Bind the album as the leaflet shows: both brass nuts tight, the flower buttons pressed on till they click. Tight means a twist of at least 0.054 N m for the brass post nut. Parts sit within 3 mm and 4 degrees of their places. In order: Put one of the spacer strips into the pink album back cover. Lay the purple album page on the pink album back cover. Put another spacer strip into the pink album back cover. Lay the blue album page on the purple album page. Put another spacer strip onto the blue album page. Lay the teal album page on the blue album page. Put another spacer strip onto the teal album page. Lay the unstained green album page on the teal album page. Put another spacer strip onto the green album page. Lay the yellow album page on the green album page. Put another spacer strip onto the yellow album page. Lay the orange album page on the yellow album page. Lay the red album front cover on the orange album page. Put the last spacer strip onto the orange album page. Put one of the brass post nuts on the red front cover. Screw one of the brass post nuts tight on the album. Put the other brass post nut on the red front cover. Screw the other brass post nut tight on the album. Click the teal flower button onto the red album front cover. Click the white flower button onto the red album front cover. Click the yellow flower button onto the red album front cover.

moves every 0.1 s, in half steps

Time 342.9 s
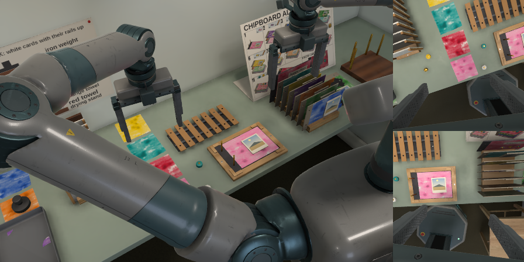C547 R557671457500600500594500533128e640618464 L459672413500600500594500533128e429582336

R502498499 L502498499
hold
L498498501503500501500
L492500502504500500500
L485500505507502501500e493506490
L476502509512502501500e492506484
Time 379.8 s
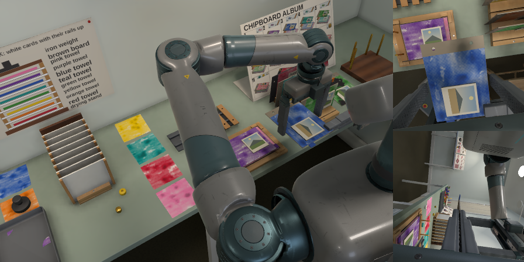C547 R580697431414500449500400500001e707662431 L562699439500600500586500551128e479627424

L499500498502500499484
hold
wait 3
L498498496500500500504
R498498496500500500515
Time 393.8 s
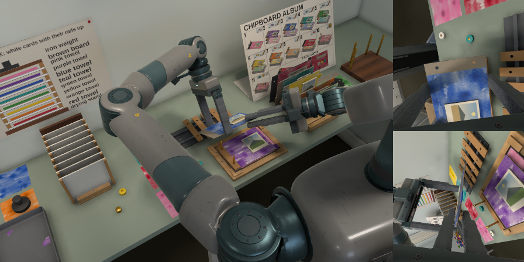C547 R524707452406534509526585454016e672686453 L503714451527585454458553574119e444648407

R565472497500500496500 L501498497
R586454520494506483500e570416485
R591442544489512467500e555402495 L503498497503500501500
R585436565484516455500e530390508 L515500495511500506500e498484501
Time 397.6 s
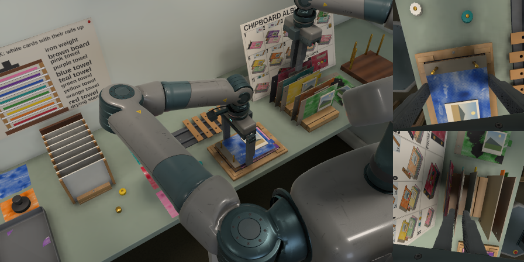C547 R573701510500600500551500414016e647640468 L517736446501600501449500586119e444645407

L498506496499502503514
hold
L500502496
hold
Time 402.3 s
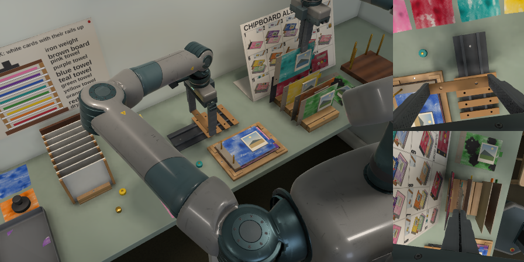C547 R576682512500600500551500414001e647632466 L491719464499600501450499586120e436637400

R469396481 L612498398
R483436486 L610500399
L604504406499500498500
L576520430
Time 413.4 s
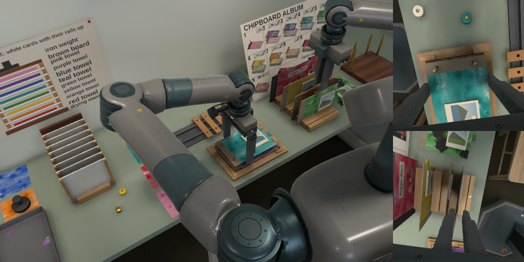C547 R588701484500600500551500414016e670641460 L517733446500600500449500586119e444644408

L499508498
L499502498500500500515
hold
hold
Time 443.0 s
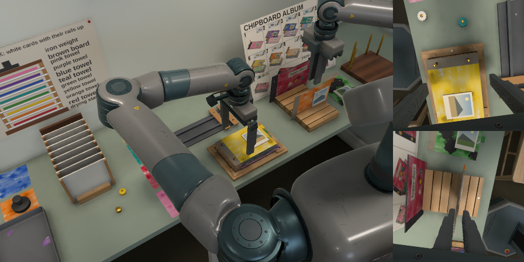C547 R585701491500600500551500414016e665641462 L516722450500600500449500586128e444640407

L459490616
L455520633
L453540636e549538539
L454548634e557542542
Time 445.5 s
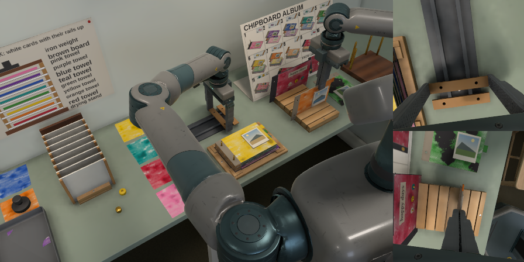C547 R593714497500600500551501414001e671647460 L503739488500600500450500586120e458653417

R500462496 L498464496
R497426495 L499430494
R489386490e480448505 L504400474
R477366484e470436507 L510392449
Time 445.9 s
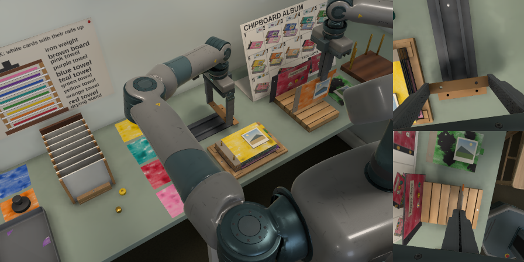C547 R593704496500600500551500414001e670642460 L504730487500600501450500586120e456648416

R467354480e461428507 L517418413
R461356476e455428507 L525454381
R463372477e456436505 L529486361
R468396479e460450505 L533496355
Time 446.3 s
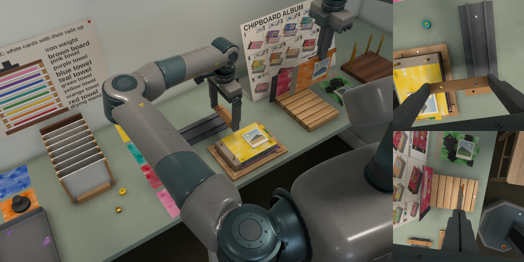C547 R586677492500600500551500414001e664630461 L508719466500600502450498586120e447639409

R483434486e473470504 L533502355
R492468493e484486503 L530504365
Re492496502 L522522400
L514538441
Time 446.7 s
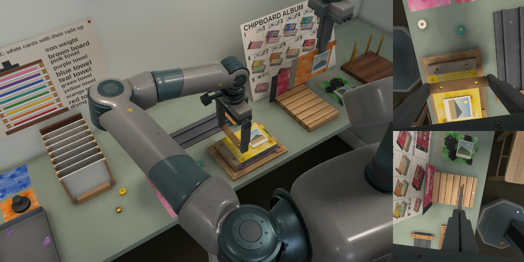C547 R585671491500600500551500414001e661626461 L513721445500600501450499586120e440638404

L505536473
hold
hold
hold
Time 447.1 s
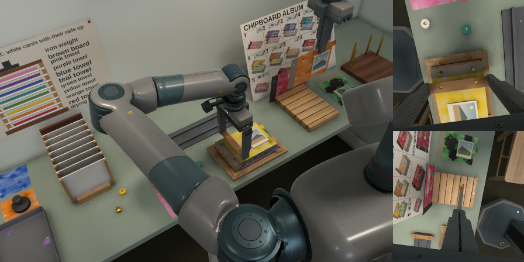C547 R585671492500600500551500414001e661625461 L513725444500600500450500586120e440641404

hold
L480500485
L462502475
L462504475
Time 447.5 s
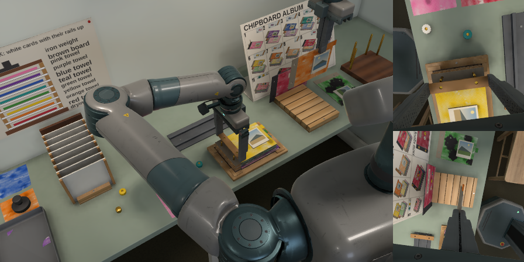C547 R585671492500600500551500414001e661625461 L510725441500600500450500586120e437641401

L480504485
L495508494
R501500493496502502500 L499512498
R505506472480512505500 L500518500
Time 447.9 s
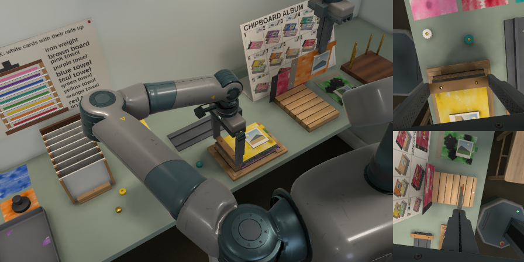C547 R585672491500600499550499414001e661626461 L508727440500600500450500586120e435642399

R505514443461528511500 L499522498
R508520417443540515500 L501520497
R509520404433548517500 L501518497
R509518399427552518500
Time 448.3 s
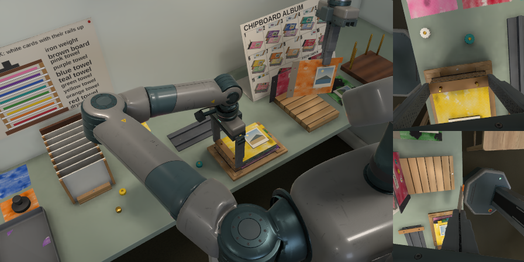C547 R586675479489596472533477408001e666632460 L508730440501600500450500586120e435645400

R507518400425554519500e567562478 L499504498500500500515
R507516400425554519500
R504516403425554519500 L501496497
R502516404425554519500 L505466497500506500500
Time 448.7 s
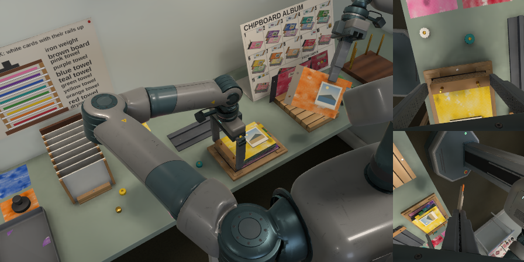C547 R587679460462569439507436423001e680643455 L508730440500600500450500586128e435645400

R499520408425554519500 L513430499500512500500e511452504
R493528408425554519500 L521392497500518500500
R485540410425556519500 L527372496500522500500
R475554412425556519500 L538362496500530500500
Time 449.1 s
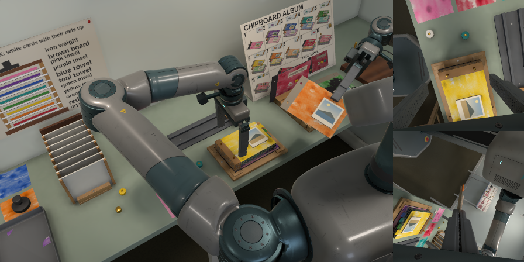C547 R585685444434534432496409459001e697656442 L512712440500600501460500591128e437635400

R469566418428554520500e566560423 L548366495500542500500
R467568429435548517500 L568386495500558500500
R471562443447540513500 L586412496500574500500
R481542463466526507500 L600448493498584501500
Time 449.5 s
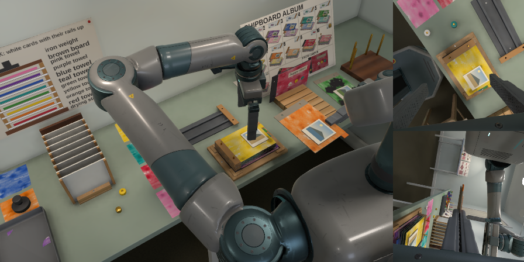C547 R580696433416503446499400496001e707665430 L525693440501600501495499600128e445624404

L606474495498588501500
L608492495500590500500e588504558
R498500496 L606500495500590500500e589510556
L607504493502590499500e592512552
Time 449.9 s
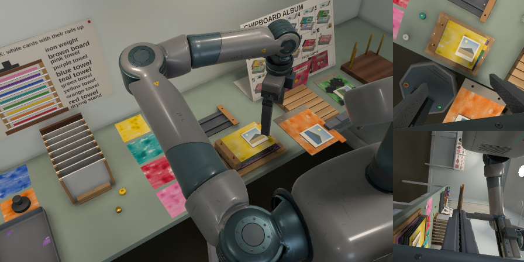C547 R580697432414500449500400500001e708667428 L541691440500600500542500591128e460623414

L607506493502588499500
L597506495502582499500
L582506496500570500500
L551502496500544500500
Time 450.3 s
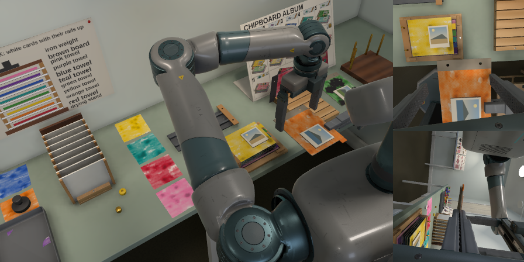C547 R580697432414500449499400500001e708667428 L560693439499600500583501555128e476626422

L524500495
L505498496502506499500
hold
hold
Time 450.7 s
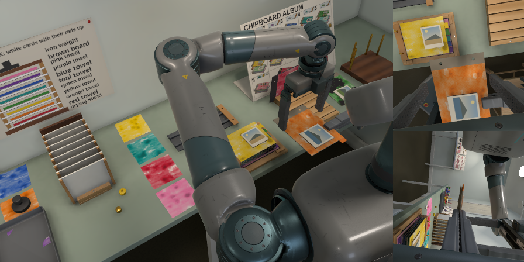C547 R580697432414501449499400500001e708667428 L562693439500600500586500551128e479626423

L501512502499500498500
L503524505
L502532504499498498500
L500528500
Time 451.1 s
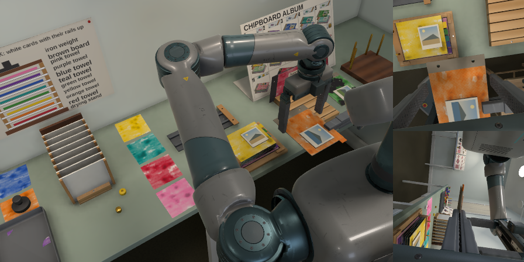C547 R580698432414500449499400500001e708667428 L563697440500600500586500551128e479629424

L499518498
hold
L498502496
L498500496500500500484
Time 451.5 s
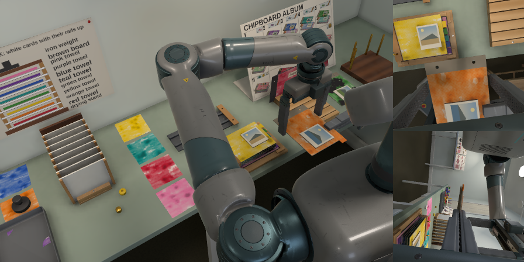C547 R580697432414500449499400500001e708667428 L563699440501600500586500551128e479631424

hold
hold
hold
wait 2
R499498498500500500515 L499498498500500500504
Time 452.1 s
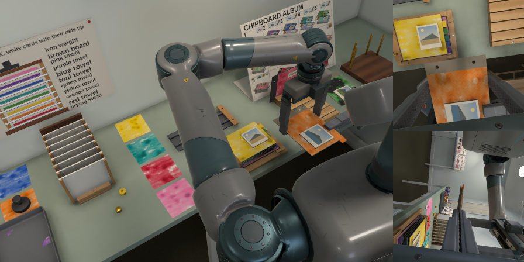C547 R580697432414500449499400500002e708667428 L563699440501600500586500551119e479631424

hold
hold
hold
R504498498
R528498513501500502500
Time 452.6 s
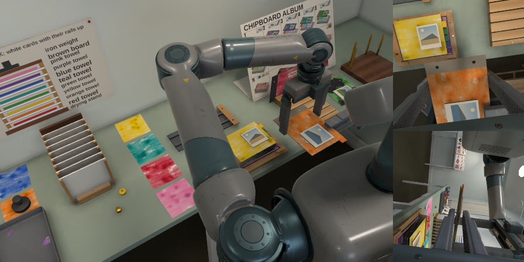C547 R580697432414500449500400500016e708667428 L563699440501600500586500551119e479631424

R553494535504498500500 L492498497
R560478563518488496500 L462500498500496500500
R544460586536474492500 L427504498500486500500
R509444597553460487500e434466586 L408516505500458500500
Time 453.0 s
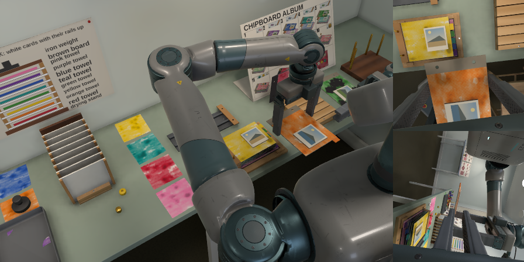C547 R590694444419509442498401487016e708664429 L555700440501600500583500556119e474631422

R481438603564452482500 L408528511500430500500
R467444605572448480500 L420536517500410500500e442510474
R465458606574446479500 L429538517500404500500e449508475
R464480609575446481500 L435538517500402500500
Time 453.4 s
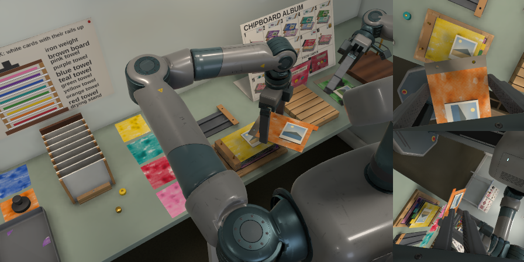C547 R585686463442544432498415447016e690656448 L541706443500600500543500590119e461633417

R464498613574446479500 L435538517500400500500
R461520617574446479500 L433538517500400500500
R461532621576446478500e356442564 L433538517501400502500
R462540623577446480500e365448551 L435542517500404500500
